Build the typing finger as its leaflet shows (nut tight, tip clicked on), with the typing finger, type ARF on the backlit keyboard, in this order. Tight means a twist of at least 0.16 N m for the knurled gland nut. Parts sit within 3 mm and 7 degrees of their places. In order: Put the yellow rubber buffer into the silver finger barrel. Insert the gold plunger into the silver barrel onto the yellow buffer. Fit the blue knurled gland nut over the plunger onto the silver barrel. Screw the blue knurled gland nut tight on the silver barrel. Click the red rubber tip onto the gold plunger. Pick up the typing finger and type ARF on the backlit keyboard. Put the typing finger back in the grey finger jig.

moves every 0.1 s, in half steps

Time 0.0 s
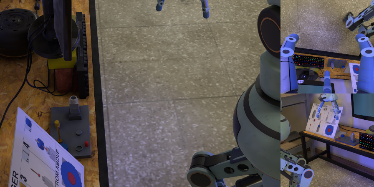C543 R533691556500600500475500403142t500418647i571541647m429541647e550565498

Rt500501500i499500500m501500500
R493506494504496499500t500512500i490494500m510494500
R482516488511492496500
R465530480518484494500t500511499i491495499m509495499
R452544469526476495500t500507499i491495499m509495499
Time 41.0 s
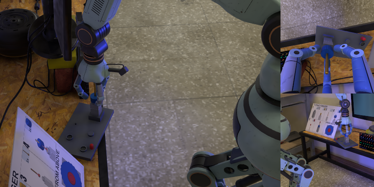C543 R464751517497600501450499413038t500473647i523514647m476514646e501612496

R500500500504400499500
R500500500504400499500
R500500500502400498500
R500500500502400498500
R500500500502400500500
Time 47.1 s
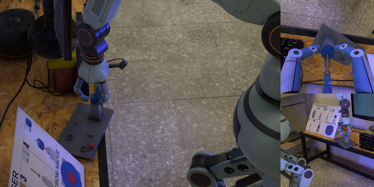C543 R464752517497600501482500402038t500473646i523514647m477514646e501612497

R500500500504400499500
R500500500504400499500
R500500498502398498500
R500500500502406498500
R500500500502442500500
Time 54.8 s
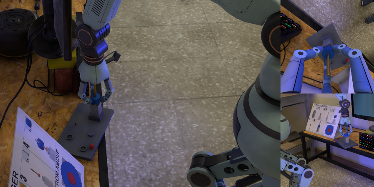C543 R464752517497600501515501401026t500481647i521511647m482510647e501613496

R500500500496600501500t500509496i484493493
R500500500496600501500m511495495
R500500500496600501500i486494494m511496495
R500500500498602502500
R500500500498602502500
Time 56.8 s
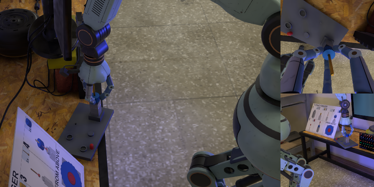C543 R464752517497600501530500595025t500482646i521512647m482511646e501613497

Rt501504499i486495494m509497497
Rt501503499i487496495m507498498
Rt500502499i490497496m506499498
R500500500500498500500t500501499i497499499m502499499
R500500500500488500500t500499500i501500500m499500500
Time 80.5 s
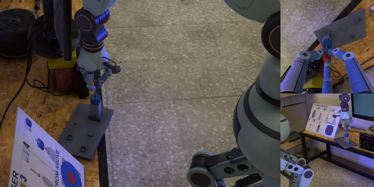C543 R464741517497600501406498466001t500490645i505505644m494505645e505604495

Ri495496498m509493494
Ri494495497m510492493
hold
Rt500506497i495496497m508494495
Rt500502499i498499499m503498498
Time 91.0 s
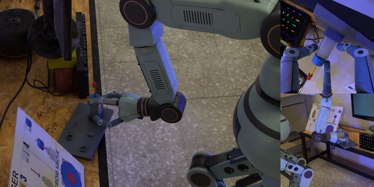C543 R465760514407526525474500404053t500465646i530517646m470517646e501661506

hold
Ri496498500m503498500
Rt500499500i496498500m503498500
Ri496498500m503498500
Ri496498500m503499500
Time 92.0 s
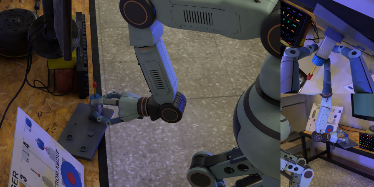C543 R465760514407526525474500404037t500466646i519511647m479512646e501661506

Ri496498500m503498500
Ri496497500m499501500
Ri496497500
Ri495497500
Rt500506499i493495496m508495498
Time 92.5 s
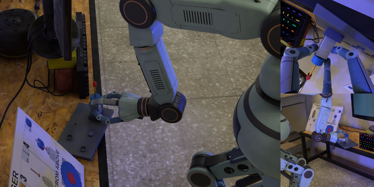C543 R465760514407526525474500404034t500466646i514509647m479513646e501661506

Rt500516495i482489488m520488490
Rt500525490i473484478m530483481
R500498500t500526489i475483479m526484481
R500484500t500527488i480483482m518486486
R500470500i481483483m519486485
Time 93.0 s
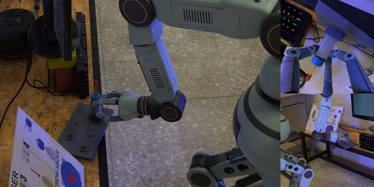C543 R465758514407526526473500404016t500469646i504507642m493508641e501659506

R500462500
R502468500i480483482
R500480500t500526489
Rm518486485
hold
hold
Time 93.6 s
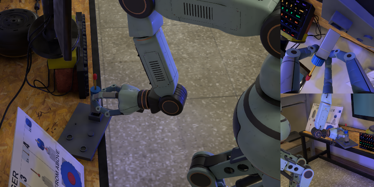C543 R465753514407526525474500404016t500469646i504507642m493508641e500653506

R511498515498498489500
R522498529497498477500
R537496547496494464500
R546498559498492454500
R542500560503490449500
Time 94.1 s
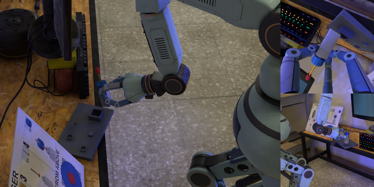C543 R472753523415549522477504403016t500469646i504507642m493508641e507638516

R531504554508488446500
R522508548512488443500
R515510542514490444500
R510512539512490445500
R506514538510490445500
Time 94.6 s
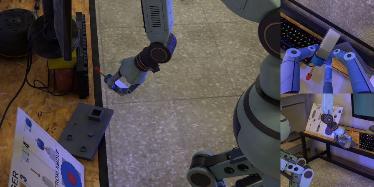C543 R479757536447582521494521402016t500470646i504507642m493508641e511619516

R504516538506490444500
R504516540500492443500
R503518542494498443500
R503520544488504444500
R502520546482504449500
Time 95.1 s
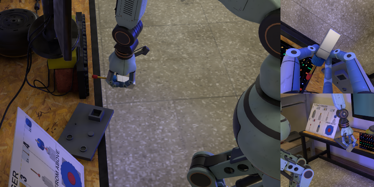C543 R482763547494598517510517402016t500470646i503508642m493508641e508620513

R502518548481502455500
R501516533483500468500
R502510521486500481500
R502506511492500490500
hold
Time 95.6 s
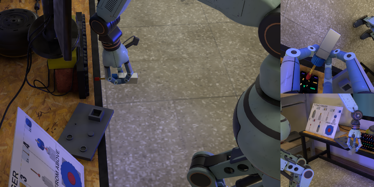C543 R484766555520598502511500401016t500470646i503507642m493508641e508635517

hold
hold
R492496498
R487492495
R487492495
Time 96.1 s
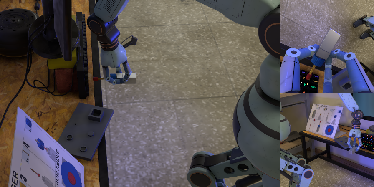C543 R482765554520598503511500401016t500470646i503507642m493508641e507635517

R486494497
R480496498
R474498496
R482500496
R496500499
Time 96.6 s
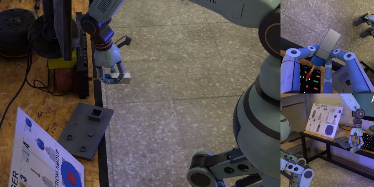C543 R478765553521598503511500401016t500470646i503507642m493508641e506637515

R512500503
R523498505
R517492516
R502488529
R495484544
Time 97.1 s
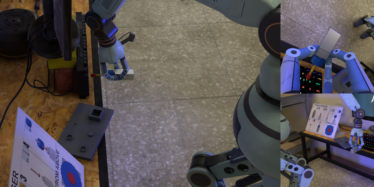C543 R480763558520598502511500401016t500470646i503507642m493508641e508635517

R495480552
R496482544
R496488530
R497494516
hold
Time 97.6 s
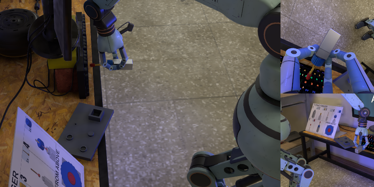C543 R479760567520598502511500401016t500470646i503507642m493508641e510638521

hold
R500498500
R498498500
R488498497
R478498497
R484500499
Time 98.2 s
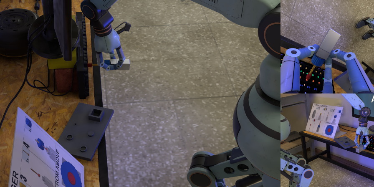C543 R476760566520598503511500401016t500470646i503507642m493508641e510640520

R498500500
R512498501
R522500503
R515508505
R505518505
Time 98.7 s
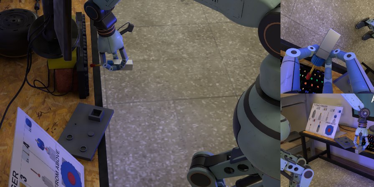C543 R479761567520598503511500401016t500470646i503507642m493508641e510639521

R501522504
R499518504
R499510504
hold
hold
hold
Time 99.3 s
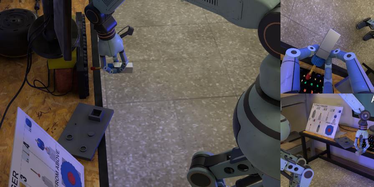C543 R480765568520598502511500401016t500470646i503507642m493508641e511644521

R486498497
R476498497
R482498496
R496500499
R512500503
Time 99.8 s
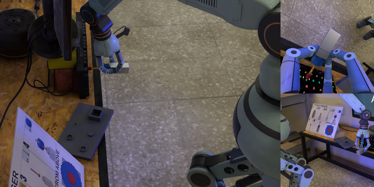C543 R476765567521598503511500401016t500470646i503507642m493508641e510646520

R522498503
R518498502
hold
hold
hold
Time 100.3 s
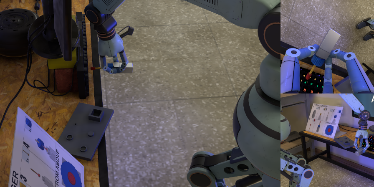C543 R479765568520598503511500401016t500470646i503507642m493508641e511644521

R512496492503502503500
R524494483510504508500
R517486459518502520500
R502480433523500534500
R497478421521496544500
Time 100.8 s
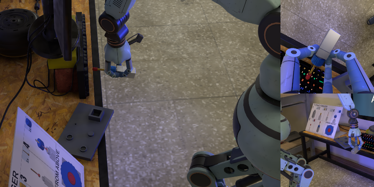C543 R482763559505599515509514401016t500470646i503507642m493508641e510627517

R497478421518492549500
R497480428513496552500
R499482428507500553500
R497484430498504555500
R497486438494508554500
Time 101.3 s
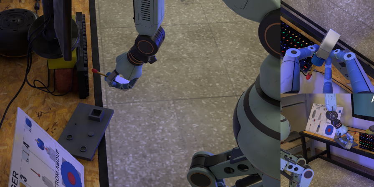C543 R479757538454586524498525403016t500470646i503507642m493508641e510616513

R494488441488510553500
R489490440484510554500
R479494438486510554500
R469496434488510553500
R459500434492508547500
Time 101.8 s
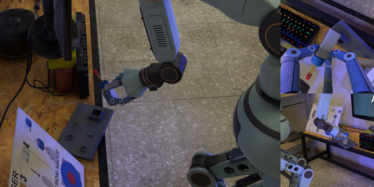C543 R473753520421558521480508402016t500470646i503507642m493508641e506630514

R449504436496506544500
R443506441502506539500
R445508443504506536500
R456506456504504528500
R470506469504502519500
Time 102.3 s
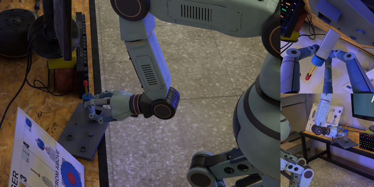C543 R459754506408530525474501403016t500470646i503507642m493508641e496650498

R485504484504500511500
R497502495501500504500
hold
hold
R500500500
R500504500
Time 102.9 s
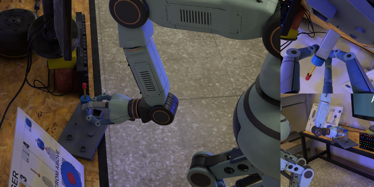C543 R458754505407527525474501403016t500470646i503507642m493508641e495653495

R500508502
R500510502
R498510502500502500500
R498510502
R500510502
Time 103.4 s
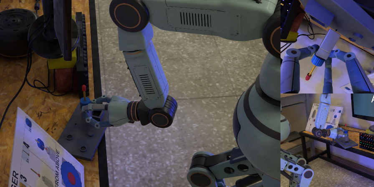C543 R457757505407527526473501404016t500470646i503507642m493508641e495656495

R502512500
R500512500
R500510500
R500510500
R500510500
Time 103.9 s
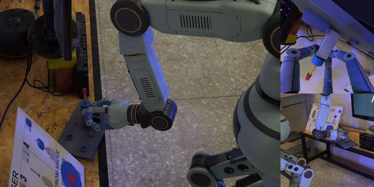C543 R457760505407527526473501404016t500470646i503507642m493508641e495659495

R500510498
R500500500
hold
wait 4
Rt500525489i481485483m518486486
Rt500512496i490492493m509493494
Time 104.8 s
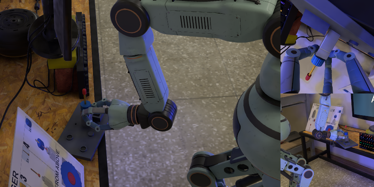C543 R457761505407527526473501404016t500469646i503507642m493508641e495659495

Rt500499500i500500501m500500501
Rt500498500i502501500m498501500
Rt500496500i504502500m497502500
R500500500t500489500i518508501m484508502
Rt500473500i536517503m470515504
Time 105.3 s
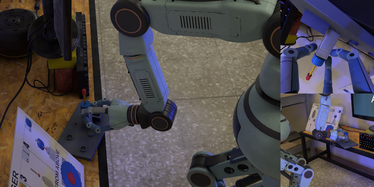C543 R457761505407527526473501404036t500460646i513512644m484512643e495659495

Rt500475500i539518503m465517504
Rt500486500i527513502
Rt500501500i514506500
Ri514505500
Ri516505499
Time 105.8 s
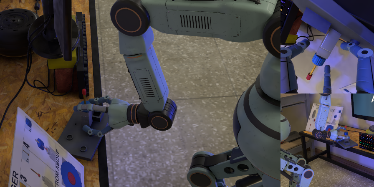C543 R457760505407527526473501404086t500445646i538524647m454527646e495659495

Rt500501500i517506499
Ri519507498m499500500
Ri520507498
R503506497i521507498
Ri522508498
Ri522508497
Ri523508496
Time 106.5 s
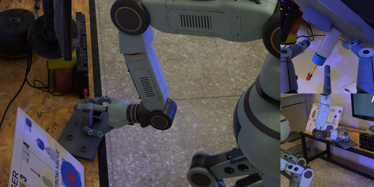C543 R457759506407527526473501404090t500445646i542526647m453527646e495658495

Ri523508496
Ri524508496
hold
Ri525508495
R511508494498500500500
R524506491492502500500i525508495
R539506488484506500500i525507495
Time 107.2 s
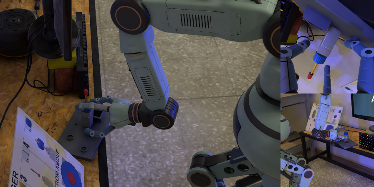C543 R459759505407528526473497404095t500445646i549530646m453527646e495658496

R548506486477508503500
R547508484472508504500i519503496
R536510485471510504500i506499499
R528514484469510503500i501497500
R526516485468510505500i498496501
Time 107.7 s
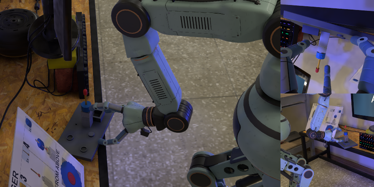C543 R470761501409532526465471411103t500445646i561532644m453527646e496661496

R523518487471508504500i493496502
R519522490473508502500i488497502
R510526494481506502500i488498501
R500528498i492499501
R496522501
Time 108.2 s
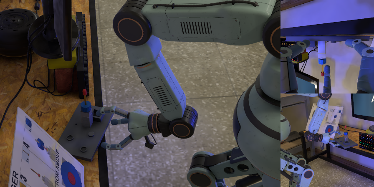C543 R473767498409534524461453421094t500445646i549528646m453527646e497667495

hold
hold
hold
R498500500
R492500500500502500500
